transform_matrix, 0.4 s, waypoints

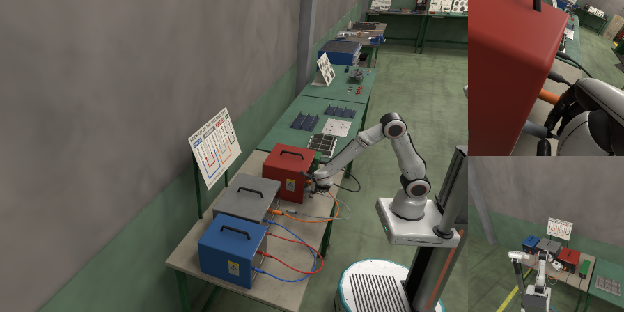R 527 -184 60, 20 -11 -97, -39 -92 2, 5, tips 25 47 154, 25 86 157, 9 62 105, -14 57 93, -30 55 84. Base. Camera 798 1454 1318, 10 -85 -52, -99 -10 -3
matrix: 0.898 -0.390 0.203 0.527 -0.374 -0.921 -0.112 -0.184 0.231 0.024 -0.973 0.060; gripper: 0.005; thumb: 0.025 0.047 0.154; index: 0.025 0.086 0.157; middle: 0.009 0.062 0.105; ring: -0.014 0.057 0.093; little: -0.030 0.055 0.084
base: 0.000 0.000 0.000

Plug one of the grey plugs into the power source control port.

matrix: 0.898 -0.389 0.203 0.527 -0.374 -0.921 -0.112 -0.183 0.231 0.024 -0.973 0.060; gripper: 0.000; thumb: 0.025 0.053 0.152; index: 0.026 0.078 0.153; middle: 0.009 0.062 0.103; ring: -0.014 0.057 0.091; little: -0.030 0.055 0.082
